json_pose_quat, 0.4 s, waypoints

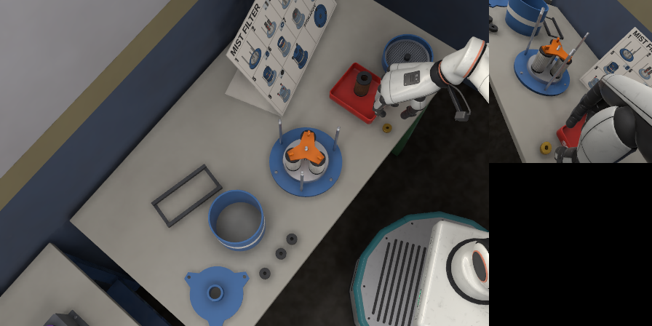R 375 -329 978, -1 1 -100, 98 18 0, 20, tips 21 37 177, 22 95 178, 9 61 105, -14 57 94, -30 55 85. Camera 474 298 2308, 18 -27 -95, -95 -29 -9
{"arm": {"position": [0.375, -0.329, 0.978], "rotation": [0.008, -0.641, -0.767, -0.003], "gripper": 0.020, "thumb": [0.021, 0.037, 0.177], "index": [0.022, 0.095, 0.178], "middle": [0.009, 0.061, 0.105], "ring": [-0.014, 0.057, 0.094], "little": [-0.030, 0.055, 0.085]}}

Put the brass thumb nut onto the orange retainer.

{"arm": {"position": [0.375, -0.328, 0.880], "rotation": [0.002, -0.642, -0.767, -0.001], "index": [0.021, 0.096, 0.178], "little": [-0.030, 0.056, 0.084]}}
